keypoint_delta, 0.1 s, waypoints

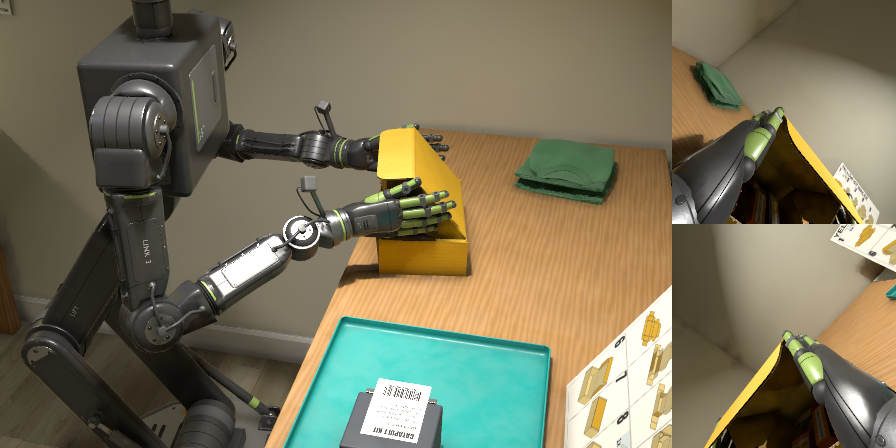R 110 741 1404, 51 -10 86, 85 -9 -52, 30, tips 57 103 74, 27 143 97, 5 153 102, -18 145 97, -40 123 85. L 116 741 1511, 39 -9 -92, -91 8 -40, 29, tips 55 -104 74, 27 -143 97, 4 -153 102, -17 -145 98, -40 -123 85. Base. Camera 1732, -1 50 86, 100 2 0

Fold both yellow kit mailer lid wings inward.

R503504501489499501484499511t500500500i500500500m500500500r496487512l501498503 L502503498489500499483500490t501501500i500500500m500500500r497516514l501501502 B500500500
